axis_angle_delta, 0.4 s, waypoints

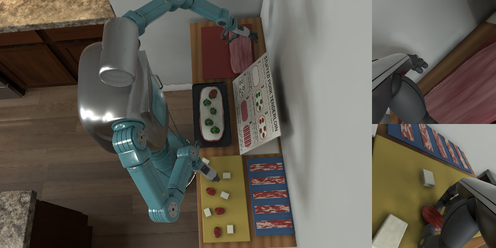R 301 -289 865, 0 0 -100, 71 -70 0, 16, tips 17 24 106, 17 67 107, 6 44 70. L 578 408 931, 0 0 -100, -99 10 0, 96, tips 15 32 111, 21 -125 112, 4 -125 113. Base. Camera 288 -636 2367, -4 39 -92, 99 -11 -9

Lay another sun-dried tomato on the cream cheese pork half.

right position: 0.0 0.0 0.8; rotation: -0.01 -0.05 -1.00 0.1; gripper: 0.1; thumb: 0.0 0.4 -0.1; index: 0.1 -0.6 -0.1; middle: 0.0 0.0 -0.4
left position: 0.0 0.0 0.0; thumb: -0.1 0.1 -0.1; middle: 0.0 0.0 0.0
base: 0.0 0.0 0.0
